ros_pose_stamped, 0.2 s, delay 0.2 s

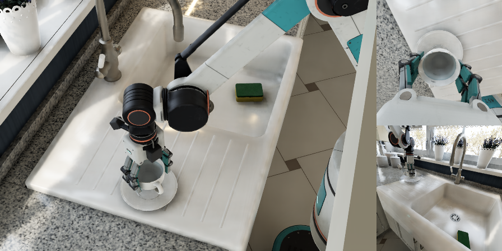R 576 213 945, 0 0 -100, -50 -87 0, 83. Camera 240 846 1948, 22 -62 -76, -95 -33 -1
pose: {position: {x: 0.5764, y: 0.2127, z: 0.9445}, orientation: {x: 0.966, y: -0.259, z: 0.000, w: 0.001}}
gripper: {position: 0.0832}

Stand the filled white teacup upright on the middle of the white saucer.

pose: {position: {x: 0.5789, y: 0.2138, z: 0.9193}, orientation: {x: 0.966, y: -0.259, z: -0.001, w: 0.001}}
gripper: {position: 0.0733}
